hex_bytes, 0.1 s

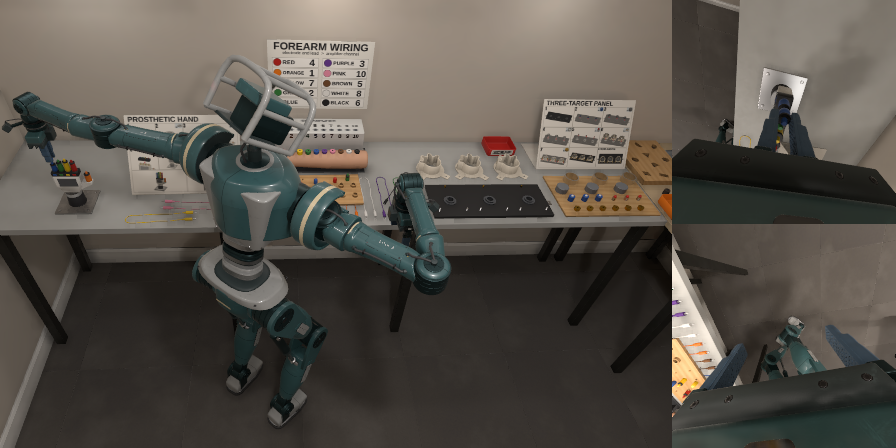R 266 1098 1065, 0 100 0, 15 0 -99, 110. L -924 1103 1374, 0 100 0, -9 0 100, 16. Base. Camera 2120, 4 71 71, 100 -6 0

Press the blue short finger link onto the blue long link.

8008008008008008000008077FE804800800800FFD800800800
